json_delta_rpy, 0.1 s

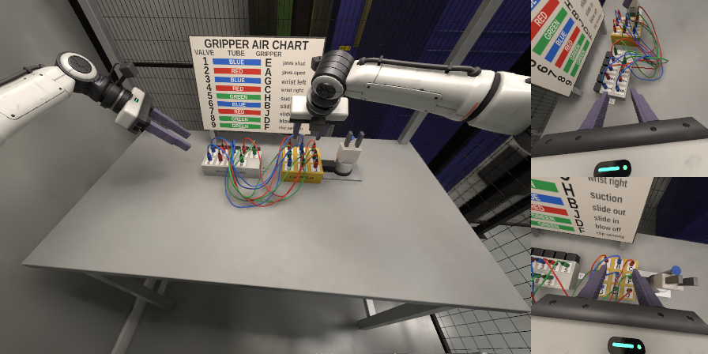R 647 -147 1015, 53 -5 -85, -10 -99 -1, 59. L 634 226 1014, 16 -61 -78, -97 -24 -1, 52. Camera 150 -2 1358, 68 -2 -73, -3 -100 0

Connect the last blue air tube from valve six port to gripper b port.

{"right": {"position": {"x": -9.8, "y": 1.2, "z": 15.1}, "grip": 0.49}, "left": {"position": {"x": -6.5, "y": 5.6, "z": 14.6}, "rotation": {"roll": 0.1, "pitch": 0.2, "yaw": -0.2}, "grip": 0.48}}
